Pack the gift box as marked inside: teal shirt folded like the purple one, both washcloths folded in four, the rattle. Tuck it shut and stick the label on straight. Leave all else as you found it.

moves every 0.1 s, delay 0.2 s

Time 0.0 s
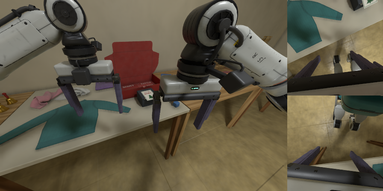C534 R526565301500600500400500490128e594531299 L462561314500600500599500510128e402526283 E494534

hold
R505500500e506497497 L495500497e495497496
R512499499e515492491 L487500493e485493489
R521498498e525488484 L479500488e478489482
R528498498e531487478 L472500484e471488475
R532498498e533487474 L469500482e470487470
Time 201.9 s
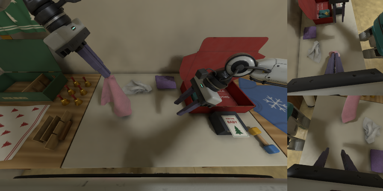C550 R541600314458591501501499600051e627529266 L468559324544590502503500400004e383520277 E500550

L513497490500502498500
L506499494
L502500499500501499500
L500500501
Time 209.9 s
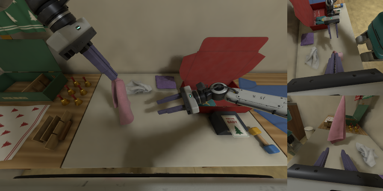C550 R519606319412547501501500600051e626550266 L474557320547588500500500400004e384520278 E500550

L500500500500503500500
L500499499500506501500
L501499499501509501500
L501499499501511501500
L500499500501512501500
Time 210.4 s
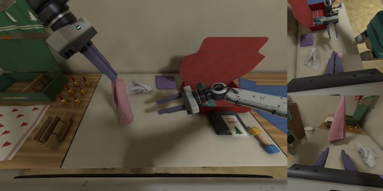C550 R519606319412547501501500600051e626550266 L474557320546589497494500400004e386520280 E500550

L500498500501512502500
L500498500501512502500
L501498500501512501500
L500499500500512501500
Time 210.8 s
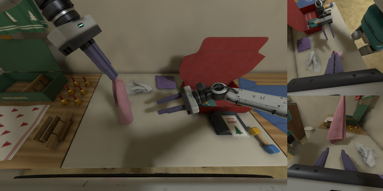C550 R519606319412547501501500600051e626550266 L474556320543590490476501403004e389520283 E500550

L500499500500512502500e510496507
L500499500501512502500
L500499500501512502500
L500499501501512501500
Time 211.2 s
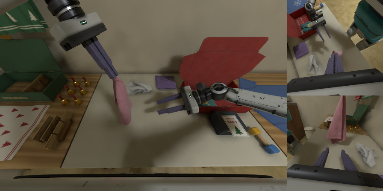C550 R519606319412547501501500600051e626550266 L474556320538591483458501409003e394519287 E500550

L500499500501512501500
L500499500501512502500
L500499500501512502500
L500500500501512501500
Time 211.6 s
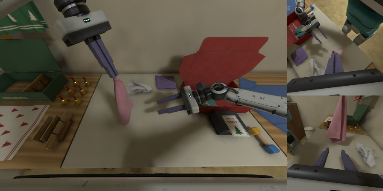C550 R519606319412547501501500600051e626550266 L474555320533592478442501418003e398519290 E500550

L500500499501512501500
L500499499501512501500e510496505
L500499500501512501500
L500500500501512501500
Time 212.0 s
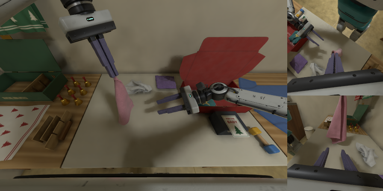C550 R519606319412547501501500600051e626550266 L474555320527593474428501431003e403518292 E500550

L500500500502512501500e508492502
L500499499502512501500e507487500
L500499499502512500500e505488499
L500500500501512500500e507488500
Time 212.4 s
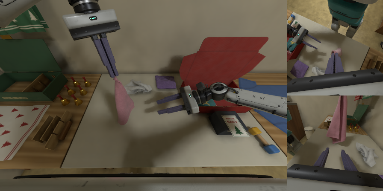C550 R519606319412547501501500600051e626550266 L474555320520594471416501445003e406515293 E500550

R500500500 L499500501501512501500
L500499500502512501500e508491500
L500500499502512500500e507489499
L500499500502512500500
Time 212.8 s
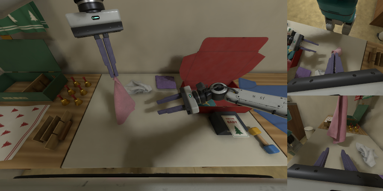C550 R519606319412547501501500600051e626550266 L473555320514594470408501462003e409511293 E500550

L500499500502512501500e507492500
L500500500501512501500e508489499
L500500500501512500500
L500500500502512500500
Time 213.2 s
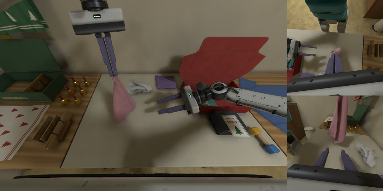C550 R519606319412547501501500600051e626550266 L473554319507595470402501479003e413507293 E500550

L500500500502512501500e507493500
L500500500501511501500e508488498
L500499501501510500500
L500500500501508500500
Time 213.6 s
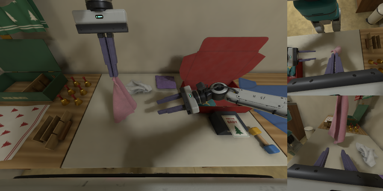C550 R519606319412547501501500600051e626550266 L473555320501596472400501498003e415504293 E500550

L500500499501506500500
hold
L500500500
hold
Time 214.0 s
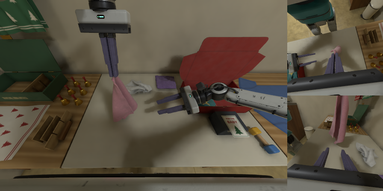C550 R519606319412547501501500600051e626550266 L473555319498596473400501509003e416503293 E500550

hold
hold
hold
hold
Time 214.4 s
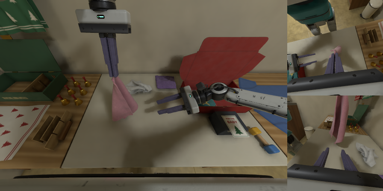C550 R519606319412547501501500600051e626550266 L473555320498596473400501509003e416503293 E500550

hold
hold
hold
hold
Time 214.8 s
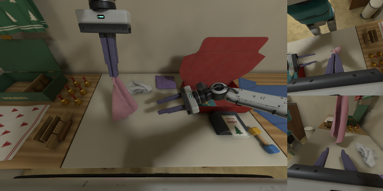C550 R519606319412547501501500600051e626550266 L473555320498596473400501509003e416503293 E500550

hold
hold
hold
hold
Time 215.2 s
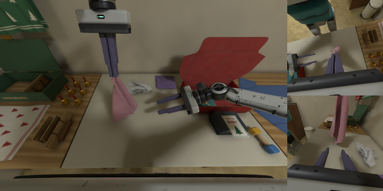C550 R519606319412547501501500600051e626550266 L473555320498596473400501509003e416503293 E500550

hold
hold
hold
hold
hold
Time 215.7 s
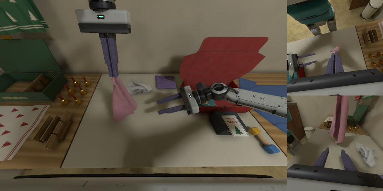C550 R519606319412547501501500600051e626550266 L473555320498596473400501509003e416503293 E500550

hold
hold
hold
hold
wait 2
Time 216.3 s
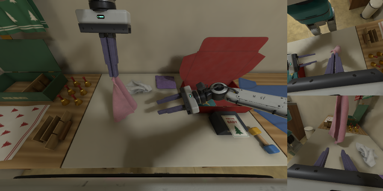C550 R519606319412547501501500600051e626550266 L473555320498596473400501509003e416503293 E500550

hold
hold
hold
hold
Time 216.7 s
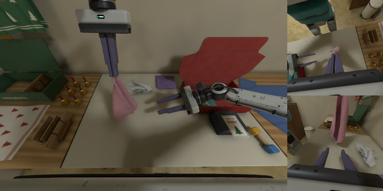C550 R519606319412547501501500600051e626550266 L473555320498596473400501509003e416503293 E500550

hold
hold
hold
hold
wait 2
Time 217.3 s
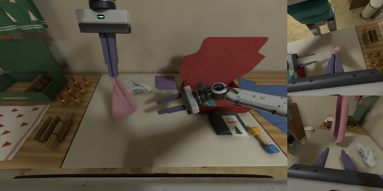C550 R519606319412547501501500600051e626550266 L473555320498596473400501509003e416503293 E500550

hold
hold
hold
hold
R495499497500499501497
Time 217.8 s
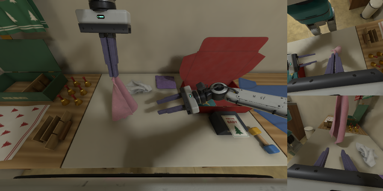C550 R519606319412547501501500600051e626550266 L473555320498596473400501509003e416503293 E500550

R490499495500499503493
R486500493500499504500
R483500493500499504491
R481500494500499504500e495505506
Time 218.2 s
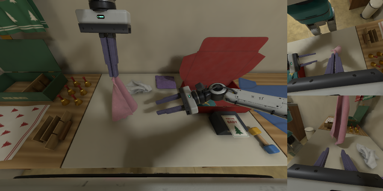C550 R516606318411545500500500600044e625552266 L473555320498596473400501509003e416503293 E500550

R480500494500499505496
R480499495500500505500
R480500495500499505495
R480500495500499505500
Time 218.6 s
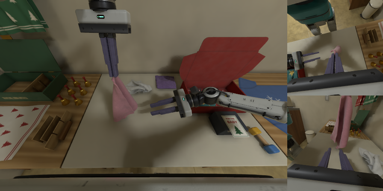C550 R507606315408538499498500600035e622556269 L473555320498596473400501509003e416503293 E500550

R480500497500499504500
R481500498499500503500
R481502499500500502496
R482503499
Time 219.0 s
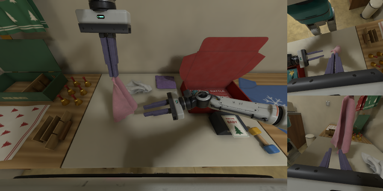C550 R498606314405532497497500600030e618560272 L473555320498596473400501509003e416503293 E500550

R484503500
R488502501
R492502501
R496501500
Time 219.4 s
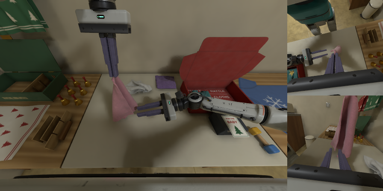C550 R491607313405531497497500600026e614563276 L473555320498596473400501509003e416503293 E500550

hold
R500500500
hold
R499500500
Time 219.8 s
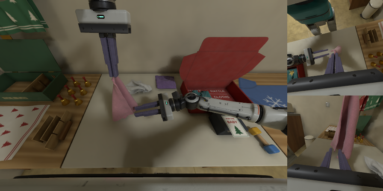C550 R489607313405531497497500600026e613563276 L473555320498596473400501509003e416503293 E500550

R495501500
R491502500
R489502501
R489502500
R489502500499500501500
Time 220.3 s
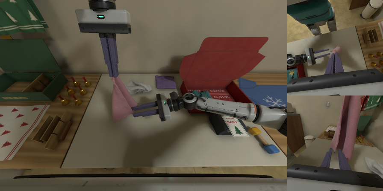C550 R486608314405531497497500600026e611564278 L473555320498596473400501509003e416503293 E500550

R489502501e492500507
R493501501e495498506
Re499499502
hold
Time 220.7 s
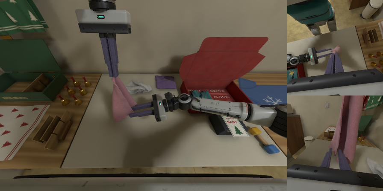C550 R482609314405530497497500600026e608565280 L473555320498596473400501509003e416503293 E500550

hold
hold
R500500500500500500487
hold
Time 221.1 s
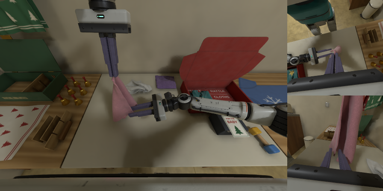C550 R482609314405530497497500600026e608564280 L473554320498596473400501509003e416503293 E500550

hold
hold
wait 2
R500500500500500500487
hold
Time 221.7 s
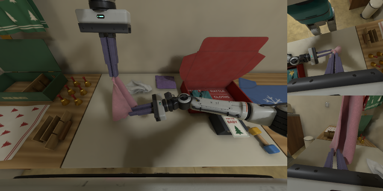C550 R482609314405530497497500600013e608564280 L473554320498596473400501509003e416503293 E500550

hold
hold
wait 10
R503498501500500498500 L500500501499497500500
R506496502500501495500 L499500503499494500500
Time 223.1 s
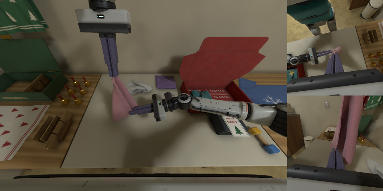C550 R482609314405530497497500600003e608564280 L473554320498596473400501509003e416503293 E500550

R510495504500501493500 L498501504499491500500
R513494505501500492500 L498501504498488500500e497499499
R515492505501500492500 L498501504498487500500e497498498
R515492505500500491500 L499501505498487500500
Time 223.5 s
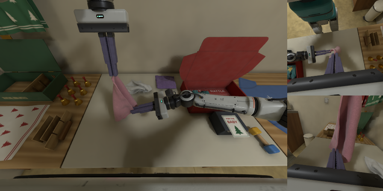C550 R486607315408539498498500600003e610555283 L473555321502596471400501495003e415504293 E500550

R514492505500500491500 L498501504498487500500
R513491506500500491500 L497501505499487500500
R513491505500500492500 L497502505499487500500
R514491505500500492500 L498502505498488499500
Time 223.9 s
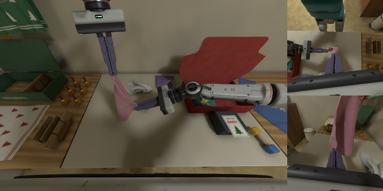C550 R492603318414551499499500600003e612542284 L472555323508595469403500475003e414504293 E500550

R514491505500500491500 L498502504498488499500
R513490505500500491500 L497503504499487499500
R513489505500500492500 L497503504499487499500e491500496
R514489505500500492500 L497504504498487499500e492499496
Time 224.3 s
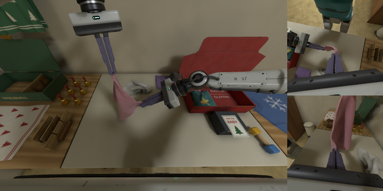C550 R498598320421561499499500600003e612531284 L471556325515594469410500457003e410506292 E500550

R515490505500500492500 L497504504499487500500
R513489505500500492500 L497504504499487500500
R513489506500501491500 L497504504499487499500
R513488506500501491500 L498505503498487499500
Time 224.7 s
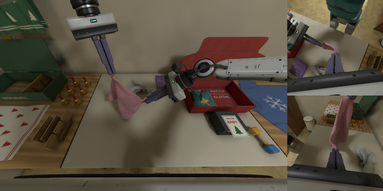C550 R504594322429570500499500600003e612522283 L469558327522593471420500440003e407506290 E500550

R513487506500500492500 L499505504499487499500
R513486506500500492500 L499505504499488499500
R512486505500500492500 L499505504499488498500
R512487505500500492500 L499505504499487498500
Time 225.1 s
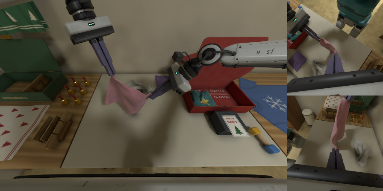C550 R510588325438579500500500600003e610514282 L469560328529592474433500426003e402508289 E500550

R511487506500500492500 L499505504499487499500e491500494
R511487506500500491500 L500506503499487499500e491499494
R511488506500500491500 L501506503499487499500e491501494
R510489506500501492500 L501506503499487499500e491502494
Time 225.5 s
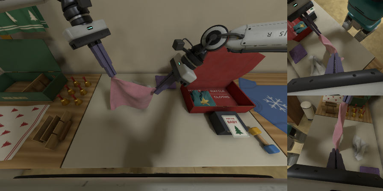C550 R515582327448586500500500600003e607507282 L469563330535591479449500414003e398509286 E500550

R510489506500501492500 L501505504500487498500e491501494
R510488506500500492500 L501504505500487498500
R509488506500500492500 L502504504500488498500
R508488505500500492500 L502505504500488498500
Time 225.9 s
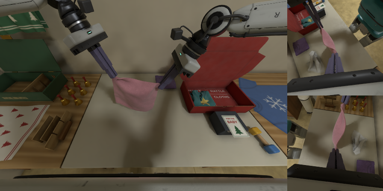C550 R520577330459591501500500600003e603501282 L469565332541590486467500406003e394509284 E500550

R508489505500500491500e486485500 L503505504500487499500
R509489506500501492500e486485500 L503505503500487499500
R508490505500501492500e488489500 L503504503500488498500
R507491504500500493500e489492501 L502503503500490498500
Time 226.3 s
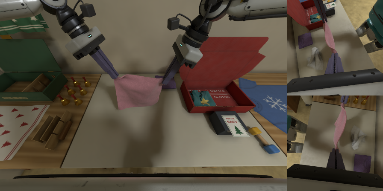C550 R524572332471596501501500600003e598495282 L471567333545589494486500401003e391510281 E500550

R505492504500500495500 L501503503499492499500
R503494503500500496500 L501502502499494499500
L501501501500497500500
hold
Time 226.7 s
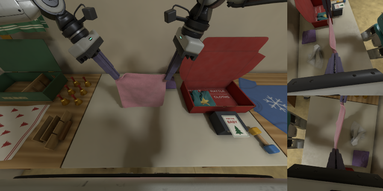C550 R526568334479598501501500600003e594492282 L471569334547588499498500400003e389510280 E500550

R501500500
hold
hold
hold
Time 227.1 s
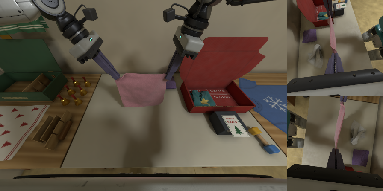C550 R526568334480598501501500600003e594492282 L471569334547588500499500400003e389510280 E500550

hold
hold
hold
hold
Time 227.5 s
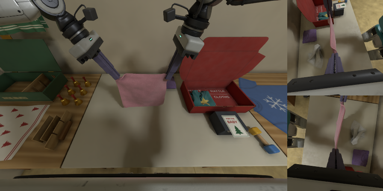C550 R526568334480598501501500600003e594492282 L471569334547588500499500400003e389510280 E500550

hold
hold
hold
hold
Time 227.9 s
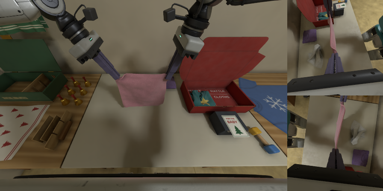C550 R526568334480598501501500600003e594492282 L471569334547588500499500400003e389510280 E500550

hold
hold
hold
hold
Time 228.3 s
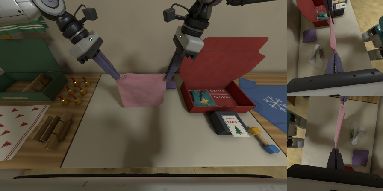C550 R526568334480598501501500600003e594492282 L471569334547588500499500400003e389510280 E500550

hold
hold
hold
hold
hold
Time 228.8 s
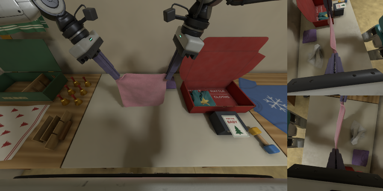C550 R526568334480598501501500600003e594492282 L471569334547588500499500400003e389510280 E500550

hold
R500500501 L500500501
R500502507 L500501507
R500504514 L500503513
R500508519 L500507518
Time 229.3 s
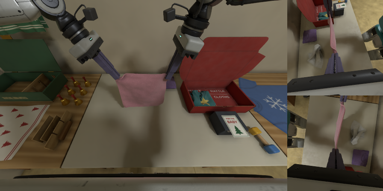C550 R526568335480598501501499600003e593493283 L471569336547588500499500400003e390510280 E500550

R500511520 L500512519500499500500
R500515516 L500516515e506505507
R500519511 L500519509e504505505
R500521504 L500520503e500506502
